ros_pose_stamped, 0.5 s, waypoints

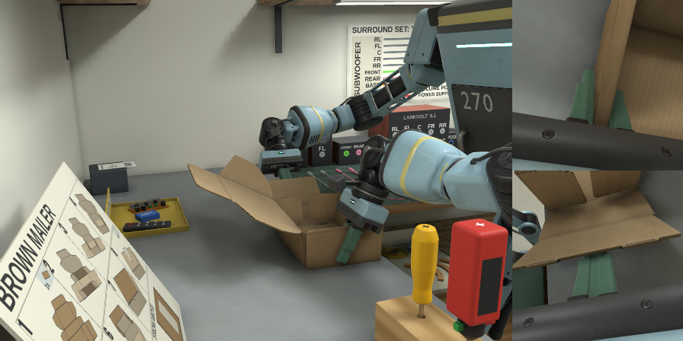R 429 -339 881, 3 81 -59, 100 -4 0, 0. L 444 14 843, 42 -2 -91, -4 -100 0, 9. Base. Camera 819 807 1230, -25 -94 -24, -96 26 -3
right_pose: {position: {x: 0.4292, y: -0.3391, z: 0.8809}, orientation: {x: -0.643, y: -0.618, z: -0.327, w: 0.313}}
right_gripper: {position: 0.0000}
left_pose: {position: {x: 0.4440, y: 0.0143, z: 0.8426}, orientation: {x: 0.977, y: -0.018, z: 0.213, w: 0.006}}
left_gripper: {position: 0.0088}
base: {forward: 0.0000, left: 0.0000, turn_left: 0.000}

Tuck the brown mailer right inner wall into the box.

right_pose: {position: {x: 0.4304, y: -0.3216, z: 0.8753}, orientation: {x: -0.643, y: -0.618, z: -0.326, w: 0.312}}
right_gripper: {position: 0.0003}
left_pose: {position: {x: 0.4447, y: 0.0142, z: 0.8417}, orientation: {x: 0.976, y: -0.017, z: 0.215, w: 0.005}}
left_gripper: {position: 0.0041}
base: {forward: -0.0001, left: 0.0000, turn_left: 0.000}
